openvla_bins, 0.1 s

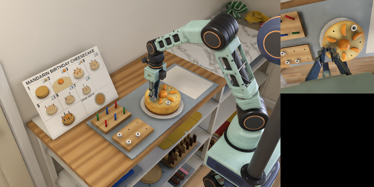R 67 12 1378, -1 76 65, 60 -51 61, 18. Base. Camera 1016, 1 -76 -65

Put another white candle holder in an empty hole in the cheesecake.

128 129 129 128 128 128 16 128 128 128
